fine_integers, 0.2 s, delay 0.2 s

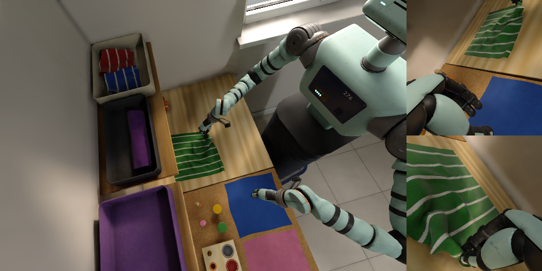R 486 -242 37, 0 0 -100, 100 -8 0, 0, tips 13 34 105, 18 44 106, 3 43 106. L 425 173 122, 0 0 -100, -80 59 0, 25, tips 13 -20 104, 18 -58 105, 3 -58 105. Base. Camera 632 150 955, -12 -38 -92, -89 45 -7
48640,-24188,3717,23063,21286,-6,0,1276,3377,10511,1820,4351,10555,268,4278,10575,42515,17290,12168,-14137,28031,20,2535,1269,-2042,10449,1754,-5849,10518,303,-5825,10511,0,0,0

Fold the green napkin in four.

49873,-21680,3718,22268,22127,-35,0,1328,4652,10062,1721,3605,10253,376,3880,10413,42515,17234,12174,-14136,28032,22,2555,1264,-2063,10479,1738,-5836,10560,305,-5830,10507,370,976,-679
